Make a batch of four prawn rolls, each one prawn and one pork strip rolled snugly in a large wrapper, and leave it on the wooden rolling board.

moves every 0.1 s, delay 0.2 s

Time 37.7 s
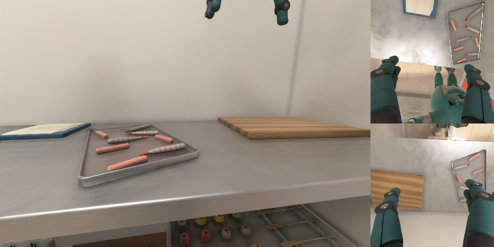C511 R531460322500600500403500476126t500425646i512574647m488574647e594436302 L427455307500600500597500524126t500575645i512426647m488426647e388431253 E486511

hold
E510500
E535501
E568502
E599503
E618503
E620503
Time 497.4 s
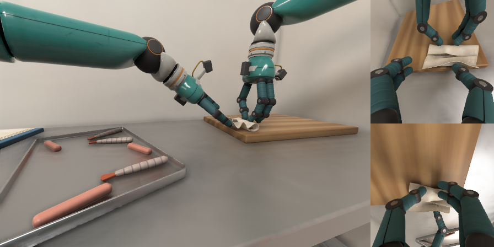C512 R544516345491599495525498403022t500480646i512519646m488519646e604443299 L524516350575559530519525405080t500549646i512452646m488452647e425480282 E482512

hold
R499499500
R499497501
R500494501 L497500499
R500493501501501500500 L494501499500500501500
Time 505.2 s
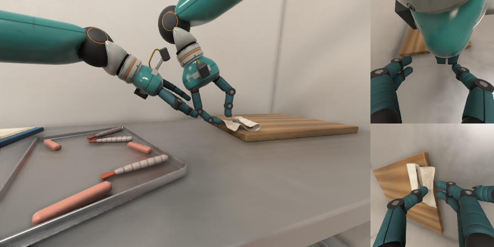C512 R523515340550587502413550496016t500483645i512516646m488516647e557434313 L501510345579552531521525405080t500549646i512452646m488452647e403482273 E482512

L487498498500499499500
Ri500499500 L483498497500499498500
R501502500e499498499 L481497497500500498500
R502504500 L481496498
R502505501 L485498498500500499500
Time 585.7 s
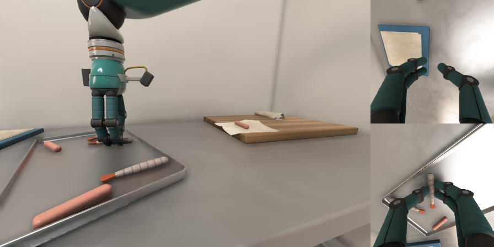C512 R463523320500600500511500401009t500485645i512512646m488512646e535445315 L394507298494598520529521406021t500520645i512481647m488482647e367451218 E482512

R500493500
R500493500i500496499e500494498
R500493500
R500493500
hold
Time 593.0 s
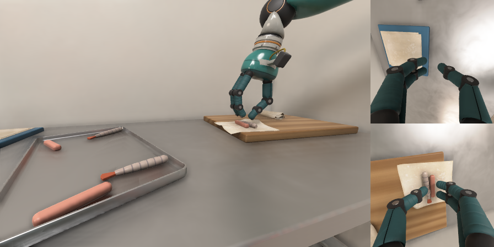C512 R538513341482598497403482486016t500483645i512516646m488516646e606441297 L394507298494598520529521406021t500520645i512481647m488482647e367451218 E482512

R487499499502500486500
R486499499502500486500
R485499499502499486500
R485500499502499486500e464488512
R486501498503500486500
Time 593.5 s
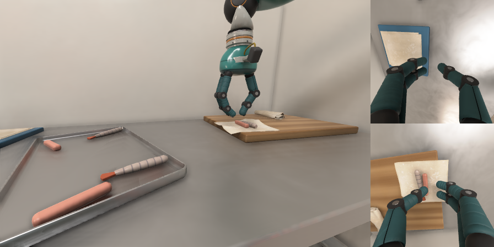C512 R531512341509600501401509485016t500483645i512516646m488516646e590435305 L394507298494598520529521406021t500520645i512481647m488482647e367451218 E482512

R487501498503500486500
R487502498502500486500
R488505498502500486500
R489509499502500486500
R490510499502500488500
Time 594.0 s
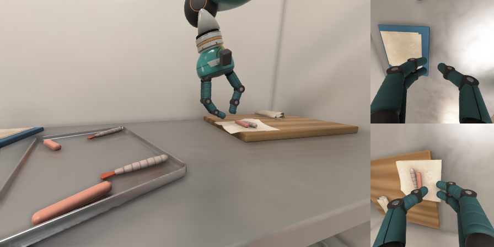C512 R525512340533594505407533486016t500483645i512516646m488516646e573432310 L394507298494598520529521406021t500520645i512481647m488482647e367451219 E482512

R492508499501500491500
R495506499501500494500
hold
hold
R500500500
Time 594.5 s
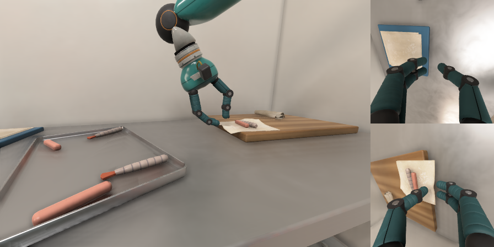C512 R521516340549587508414550487016t500483645i512516646m488516646e557434313 L394507298494598520529521406021t500520645i512481647m488482647e367451219 E482512

hold
Rt500498500i500502500m500503500
R500502500
R500503501500500499500t500498500i500502500
R501504501
R501505501500500499500
R502505501500500498500
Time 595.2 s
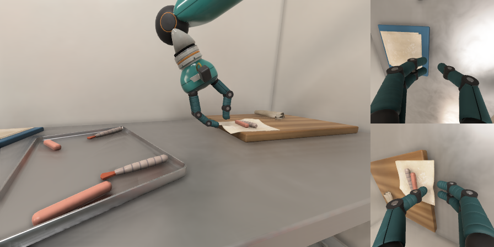C512 R521517340550587508414550487020t500481645i512518646m488518646e556434313 L394507298494598520529521406021t500520645i512481647m488482647e367451218 E482512

R502505502
R502504502
R502504502
R503504502500500499500
R504504503e498499500
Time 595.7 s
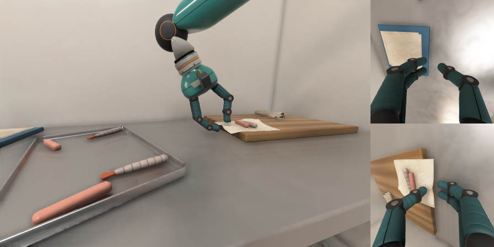C512 R522520341551585508416552487021t500481645i512518646m488519646e555436314 L394507298494598520529521406021t500520645i512481647m488482647e367451218 E482512

R504503502
R504501501
R504501500
R502500500
hold
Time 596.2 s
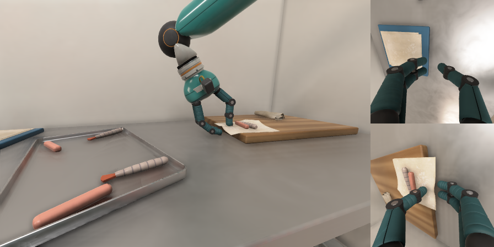C512 R524522342552585507416553487021t500481645i512518646m488519646e555437314 L394507298494598520529521406021t500520645i512481647m488482647e367451218 E482512

hold
R501500500
R502500500
R503500501
R504499501
R504498501
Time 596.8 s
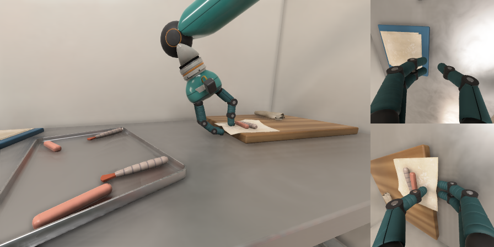C512 R525522342552585508416553487021t500481645i512518646m488519646e556437314 L394507298494598520529521406021t500520645i512481647m488482647e367451218 E482512

R503497501500500501500
R501496500500500502500
R500496500500500502500
R499497500500500502500
hold
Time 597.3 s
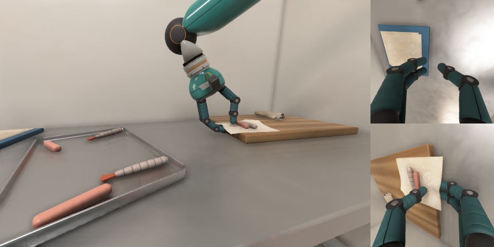C512 R527520342550586508415551487021t500481645i512518646m488519646e559436314 L394507298494598520529521406021t500520645i512481647m488482647e367451218 E482512

hold
R500500500
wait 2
Rt500505500i500495500m500496500
hold
Rt500505500m500496500
Rt500505500i500495500m500496500
Rt500505500i500495500m500496500
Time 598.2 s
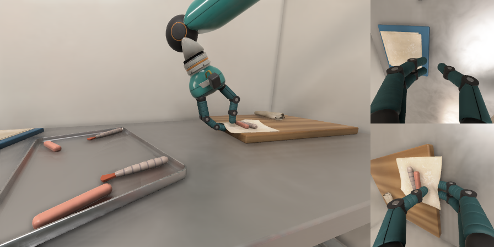C512 R527520342549587508414550487013t500485646i512515647m488516646e560436314 L394507298494598520529521406021t500520645i512481647m488482647e367451218 E482512

Rt500505500i500495500m500496500
Rt500505500i500495500m500496500
Rt500505500i500495500m500496500
Rt500505500i500495500m500496500
Rt500505500i500495500m500496500
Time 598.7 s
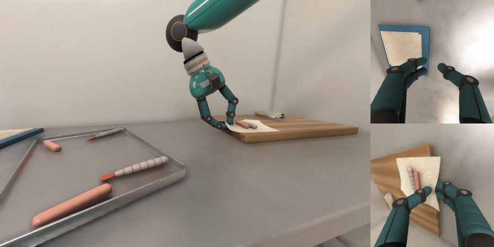C512 R527520342549587508414550487001t500492646i512508647m488511646e560436314 L394507298494598520529521406021t500520645i512481647m488482647e367451218 E482512

Rt500505500i500494500m500495500
Rt500505499m500495500
Rt500502499i500497499m500494500
Rm500493499
Rt500506498i500494498m500497499
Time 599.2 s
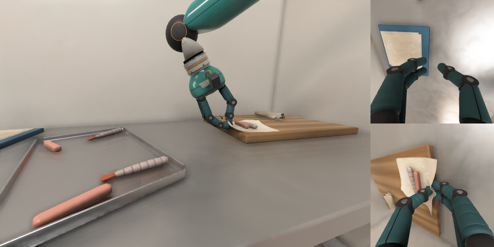C512 R526520342549587508414550487000t500494647i512506648m488506648e560436314 L394507298494598520529521406021t500520645i512481647m488482647e367451218 E482512

Rt500509496i500492497m500495497
Rt500510496i500491497
Ri500491496m500494497
hold
hold
hold
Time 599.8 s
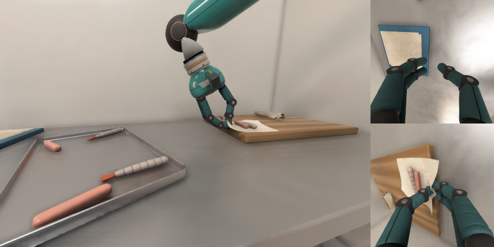C512 R526520342549587508414550487000t500495647i512505648m488506647e560436314 L394507298494598520529521406021t500520645i512481647m488482647e367451218 E482512

hold
R501500501500500501500
R501498500499500502500
R501496500499500503500
R502495500500500504500
R503494501500500506500
R504494501499500507500
R505495500498500508500
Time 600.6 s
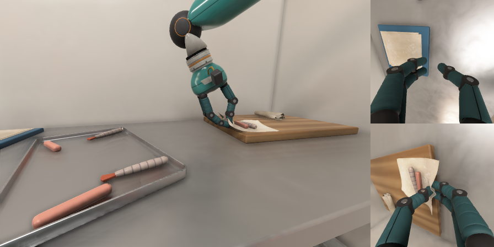C512 R527518342544589507412545487000t500495647i512505648m488506647e565434313 L394507298494598520529521406021t500520645i512481647m488482647e367451218 E482512

R505496500498500509500
R506496501499500509500
R506496501499500509500
R506496501498500510500
R506497502498500510500
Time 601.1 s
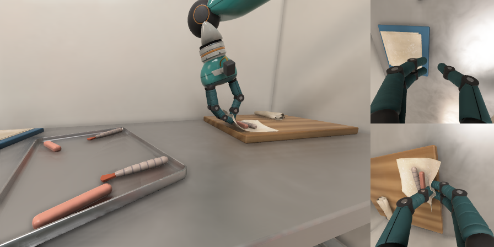C512 R530516342529595505406530486000t500495647i512505648m488506647e577434310 L394507298494598520529521406021t500520645i512481647m488482647e367451218 E482512

R506498502499500510500
R506498501499500510500
R507499501498500510500
R507499502498500511500e520503490
R506499502498500511500
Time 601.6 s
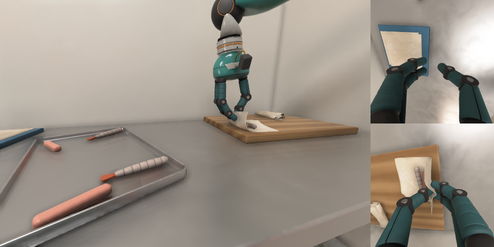C512 R532514343512599502402513485000t500495647i512505648m488506647e588436307 L394507298494598520529521406021t500520645i512481647m488482647e367451218 E482512

R506499501499500508500
R504499500499500506500
R502500500
R501500500
hold
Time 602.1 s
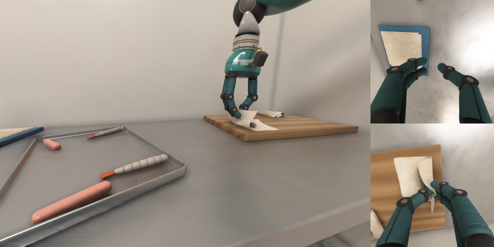C512 R535513344495600499401495485000t500495647i512505648m488506647e597438302 L394506298494598520529521406021t500520645i512481647m488482647e367451218 E482512

R500500500
hold
R500500500500500501500
R502501500500500503500
R504501500499500505500
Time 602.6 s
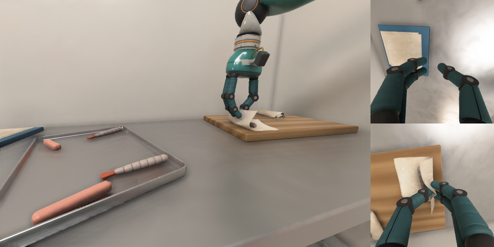C512 R535513344494600499401494485000t500495647i512505648m488506647e598438302 L394507298494598520529521406021t500520645i512481647m488482647e367451218 E482512

R506501500499500508500
R507501501499500511500
R507501501498500512500
R506501501498500511500
R506502501498500511500
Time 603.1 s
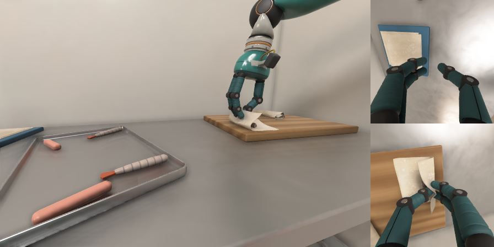C512 R537514344480598497403480485000t500495647i512505648m488506647e604441299 L394506298494598520529521406021t500520645i512481647m488482647e367451218 E482512

R506503501498500511500
R507503501498500511500
R507503501499500510500
R505503500499500507500
R503503500499500504500
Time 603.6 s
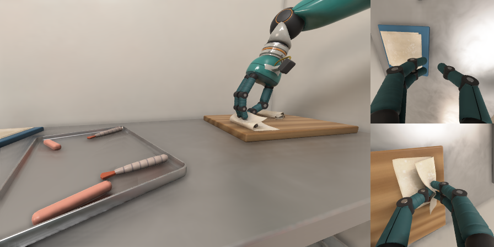C512 R541515344459591494410458486000t500495647i512505648m488506647e613446293 L394506298494598520529521406021t500520645i512481647m488482647e367451218 E482512

hold
R501501500500500501500
R500501500
hold
hold
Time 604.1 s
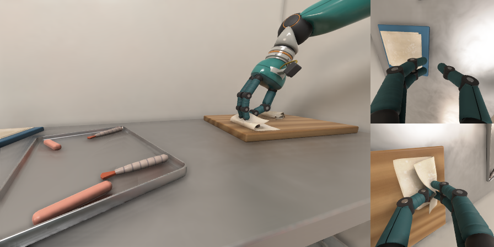C512 R541515344455589493412454487000t500496646i512505648m488506647e614447292 L394507298494598520529521406021t500520645i512481647m488482647e367451219 E482512

hold
hold
R502500501500500497500
R505499501501500493500t500504497i500495497m500497498
R505498502502500490500t500494499i500505498m500506499
R504497502502500489500t500485499i500513498m500513499e492492505
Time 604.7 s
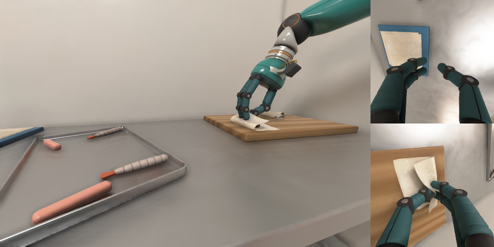C512 R542515344457590493411457487000t500496646i512505648m488506647e613446292 L394506298494598520529521406021t500520645i512481647m488482647e367451219 E482512

R502496501502500488500t500483500i500516499m500515500
R500496501502500488500t500486500
R499496500502500488500t500493500i500507500
R498496499501500489500t500498500m500502500
R499497500501500493500
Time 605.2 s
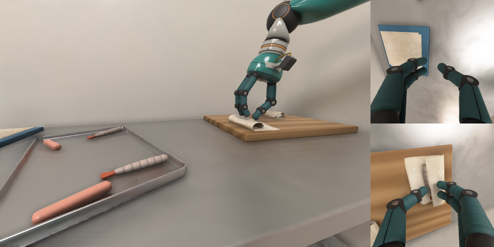C512 R544514345478597497404478485024t500479646i512520646m488520647e608442295 L394506298494598520529521406021t500520645i512481647m488482647e367451219 E482512

hold
hold
hold
R498501499500499499500t500491500i500508500m500509500
R496501498500498497500t500487500i500513500m500513500
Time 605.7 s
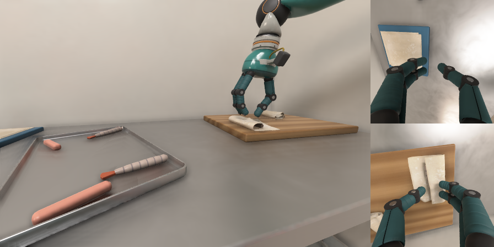C512 R544513345486599498402486485026t500478646i512521646m488521646e606441297 L394506298494598520529521406021t500520645i512481647m488482647e367451219 E482512

R495501497501498495500
R494502497501499494500
R495503497501500494500
R495504496501500495500
R496504497501499497500
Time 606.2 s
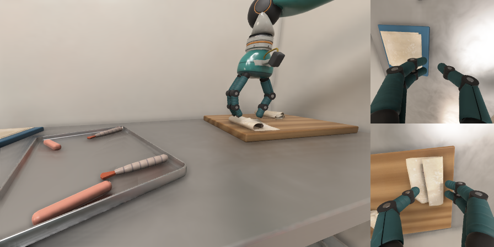C512 R541514344495600499402495483051t500465646i512534646m488534647e602440299 L394507298494598520529521406021t500520645i512481647m488482647e367451219 E482512

R497504497500499498500
R499505498500499498500
R500506499
R500506499
R500506499
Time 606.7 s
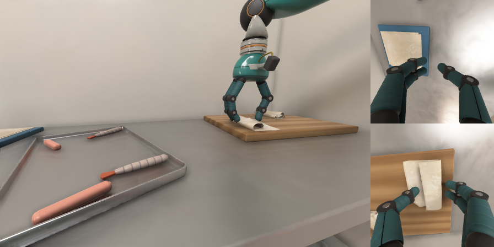C512 R540516343500600500402500481052t500465646i512534646m488534647e600440301 L394507298494598520529521406021t500520645i512481647m488482647e367451219 E482512

R500505500
R500504500
hold
hold
Rt500504500i500496500m500496500
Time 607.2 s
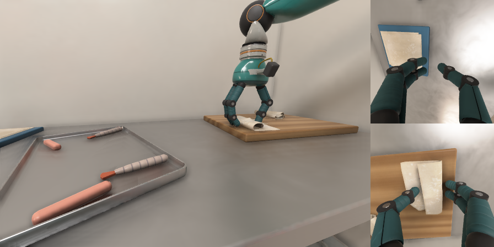C512 R540518342500600500402500481052t500465645i512534646m488534647e600440301 L394506298494598520529521406021t500520645i512481647m488482647e367451219 E482512

Rt500510500i500490500m500495500
Rt500505500m500495500
Rt500505500i500495500m500495500
Rt500505500i500497500m500495500
Rt500502500i500501500m500499500
Rt500503499i500498500m500498500
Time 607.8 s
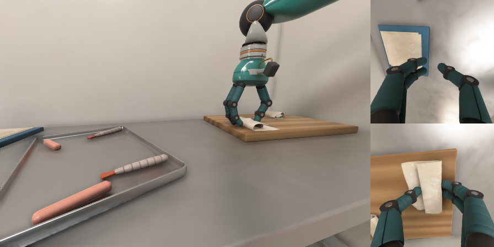C512 R540518342500600500402500481040t500470646i512526646m488529647e600440301 L394507298494598520529521406021t500520645i512481647m488482647e367451219 E482512

Rt500503499i500497500
hold
hold
R499501500t500502500m500499500
Rt500502500i500499500m500498500
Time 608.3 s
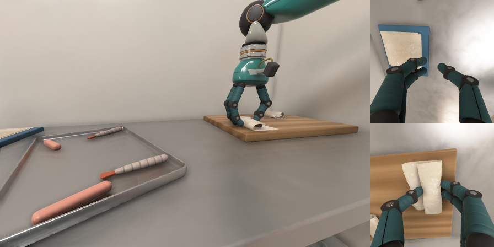C512 R540519342500600500402500481033t500474645i512523646m488526647e600440301 L394507298494598520529521406021t500520645i512481647m488482647e367451219 E482512

R499501500
R499501500t500502500i500499500
Ri500498500
R499501500t500502500
Rm500499500
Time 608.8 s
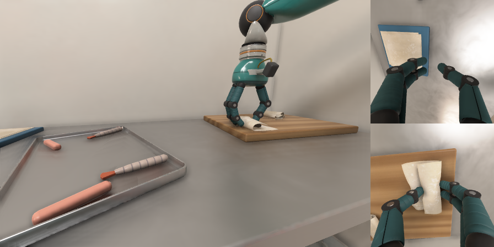C512 R540519342500600500402500482031t500475645i512522646m488524647e600440302 L394506298494598520529521406021t500520645i512481647m488482647e367451219 E482512

hold
hold
R500500501500500498500t500502500
R500500501501500496500t500503500i500499500
R499500500501500496500m500499500e492494503
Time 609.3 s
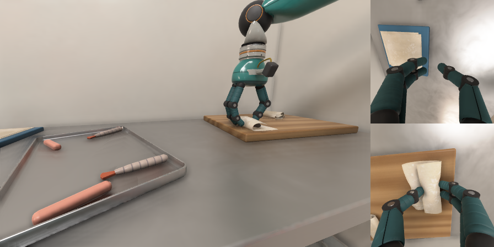C512 R540518342500600500402500482029t500475645i512521646m488523646e599440302 L394506298494598520529521406021t500520645i512481647m488482647e367451219 E482512

R499500499501500496500t500502500i500498500m500498500
R499500499501500495500
R499499499501500495500t500502500i500498500
R498500500501500496500
R498500500501500496500t500501500m500499500
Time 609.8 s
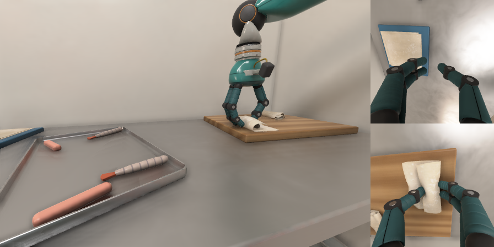C512 R540518342509600502402509482025t500478645i512519646m488522646e595438304 L394507298494598520529521406021t500520645i512481647m488482647e367451218 E482512

R499499500500501495500
R499499500500500495500
hold
R499500500
hold
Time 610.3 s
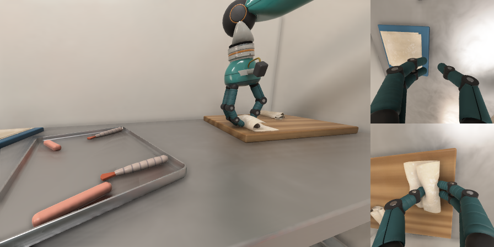C512 R539518342517599503403517482023t500479645i512518646m488521646e591437305 L394507298494598520529521406021t500520645i512481647m488482647e367451218 E482512

hold
hold
R499500500
R498499499
R498499499
R498498500
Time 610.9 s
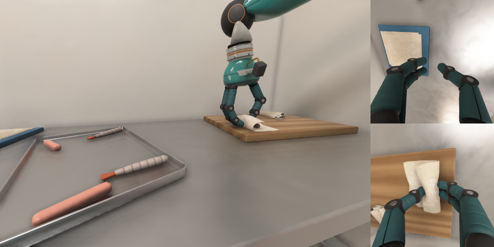C512 R539518342517599503403517482023t500479645i512518646m488521646e591437306 L394507298494598520529521406021t500520645i512481647m488482647e367451218 E482512

R498498500
R497499499
R497500499
R498500500
R498501500
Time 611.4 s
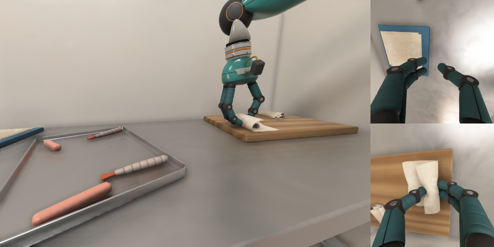C512 R537517342517599503403517482023t500479645i512518646m488521646e590437306 L394507298494598520529521406021t500520645i512481647m488482647e367451218 E482512

R498501500
R498500500
hold
hold
Rt500498500i500504500m500501500
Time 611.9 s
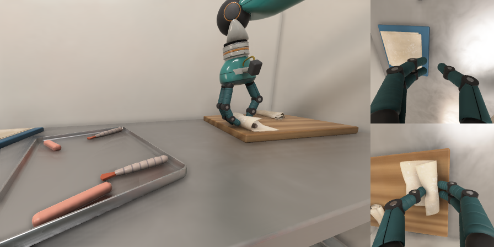C512 R536517342517599503403517482023t500479645i512518646m488521646e589437306 L394507298494598520529521406021t500520645i512481647m488482647e367451218 E482512

Rt500497500
hold
hold
hold
Rt500499501
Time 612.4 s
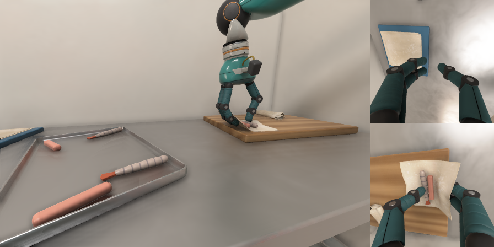C512 R536517342517599503403517482027t500477645i512521646m488522646e589437306 L394507298494598520529521406021t500520645i512481647m488482647e367451218 E482512

Rt500500501
hold
R500500500500500501500
R499501499500500502500t500501500
R498501499
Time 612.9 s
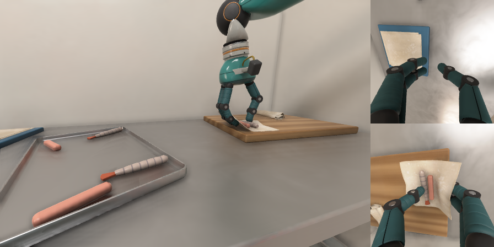C512 R536517342517599503403517482028t500476646i512522646m488522646e589437306 L394507298494598520529521406021t500520645i512481647m488482647e367451218 E482512

R498501499
R498501499
R498501499500500501500
R498501500t500501499
R498501500
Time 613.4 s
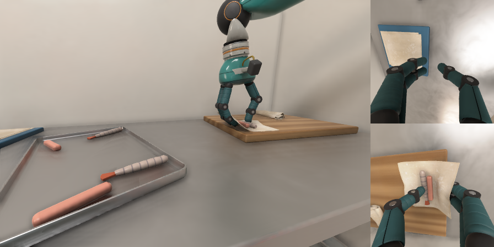C512 R535517341515599503403515482028t500477646i512522646m488522646e590437306 L394507298494598520529521406021t500520645i512481647m488482647e367451218 E482512

R497501500
Rt500501500
R499501500
hold
hold
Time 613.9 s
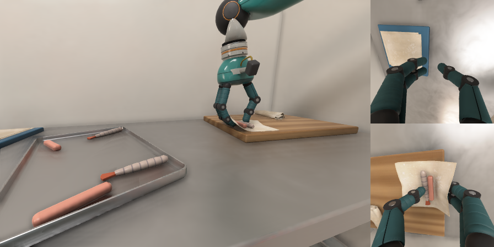C512 R534518341514599503403515482027t500478645i512522646m488522646e589437307 L394507298494598520529521406021t500520645i512481647m488482647e367451218 E482512

hold
hold
R500500500
R500499500500500499500t500500501
R499498500500500498500t500499501
R499497500500500497500
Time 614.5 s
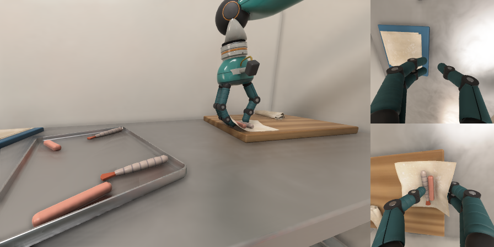C512 R534518341515599503403515482027t500478645i512522646m488522646e589437307 L394507298494598520529521406021t500520645i512481647m488482647e367451218 E482512

R499497500
R499498500501500499500
hold
hold
Rt500500499
